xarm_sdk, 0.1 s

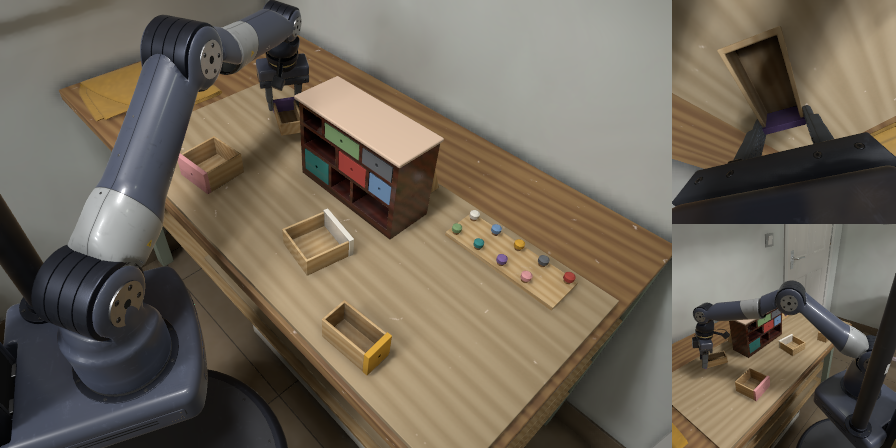R 481 523 67, 3 21 -98, -100 10 -1, 53. Base. Camera 225 -510 747, 25 65 -72, 94 -35 1
arm.set_servo_cartesian([480.8, 523.2, 67.3, -179.6, 12.0, -95.6])
arm.set_gripper_position(412)
base.move(0.0, 0.0, 0.0)

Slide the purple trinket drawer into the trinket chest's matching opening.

arm.set_servo_cartesian([433.4, 489.2, 90.4, -179.7, 12.0, -79.1])
arm.set_gripper_position(337)
